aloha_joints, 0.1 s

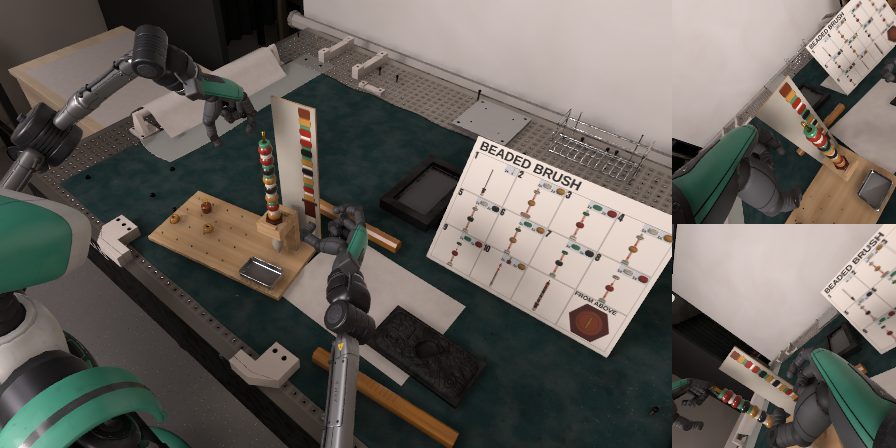R joints 59 76 -41 117 -47 13 -139, 568 -154 1076, 13 99 0, 99 -13 0, 28, tips 16 17 107, 16 77 108, 6 44 74, -10 40 66, -22 39 60. L joints 118 29 -62 87 73 -100 43, 573 77 1140, 1 0 -100, -98 18 -1, 33, tips 16 -15 124, 15 -82 125, 6 -43 74, -10 -41 67, -21 -39 60. Torso joints 156. Base. Camera 116 -598 1706, 52 47 -72, 66 -75 -1
[2.058, 0.509, -1.079, 1.526, 1.271, -1.739, 0.751, 0.34, 0.016, -0.015, 0.124, 0.015, -0.082, 0.125, 0.006, -0.043, 0.074, -0.010, -0.041, 0.067, -0.021, -0.039, 0.060, 1.022, 1.323, -0.712, 2.034, -0.828, 0.229, -2.421, 0.29, 0.016, 0.017, 0.107, 0.016, 0.077, 0.108, 0.006, 0.044, 0.074, -0.010, 0.040, 0.066, -0.022, 0.039, 0.060, 0.156, 0.000, 0.000, 0.000]

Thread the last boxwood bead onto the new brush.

[1.947, 0.638, -1.056, 1.672, 1.288, -1.677, 0.689, 0.28, 0.016, -0.017, 0.124, 0.015, -0.077, 0.125, 0.006, -0.043, 0.073, -0.010, -0.041, 0.066, -0.021, -0.039, 0.059, 1.021, 1.323, -0.711, 2.034, -0.827, 0.229, -2.422, 0.29, 0.016, 0.017, 0.107, 0.017, 0.077, 0.108, 0.007, 0.044, 0.074, -0.010, 0.040, 0.066, -0.021, 0.039, 0.060, 0.156, 0.000, 0.000, 0.000]
